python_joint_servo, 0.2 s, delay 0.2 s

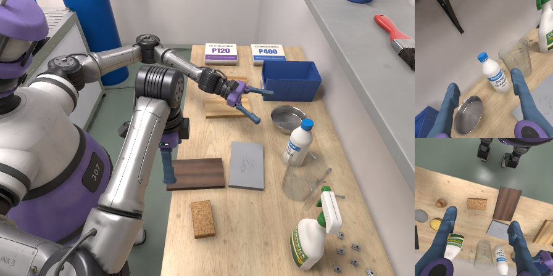R joints 104 20 -70 92 -75 114 -103, 439 -77 294, 0 0 -100, 0 100 0, 100. L joints 78 52 -82 94 23 -18 44, 703 221 199, 89 -42 -18, -46 -84 -29, 100. Torso joints 250. Camera 532 -440 779, -2 66 -75, 100 3 0
right.servo_j([1.811, 0.351, -1.219, 1.604, -1.309, 1.987, -1.793])
right.gripper.move(0.100)
left.servo_j([1.358, 0.904, -1.428, 1.638, 0.398, -0.321, 0.767])
left.gripper.move(0.100)
torso.move(0.250)

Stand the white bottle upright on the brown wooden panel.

right.servo_j([1.816, 0.349, -1.217, 1.598, -1.305, 1.991, -1.794])
left.servo_j([1.538, 0.774, -1.681, 1.607, 0.475, -0.527, 1.116])
torso.move(0.247)
